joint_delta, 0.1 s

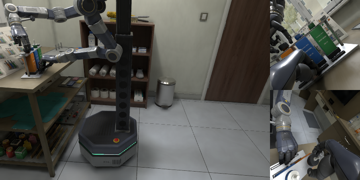R joints -8 77 -69 39 102 -89 -85, 490 115 933, 0 0 -100, -63 78 0, 48, tips 15 15 124, 24 78 125, 6 78 125, -10 40 66, -21 39 59. L joints 29 -28 -44 98 -87 -15 71, 438 51 790, 58 -2 -82, -82 2 -58, 0, tips 12 -48 121, 21 -47 125, 4 -53 127, -12 -47 121, -28 -49 110. Torso joints 578. Base. Camera -144 1173 1199, -5 -89 -45, -100 3 5

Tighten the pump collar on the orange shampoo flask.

R499500500499499502503491t500508500i500493500m500492500r500500500l500500500 L500501500496501500500500t504501501i500504499m500506497r500500500l500500500 B500500500
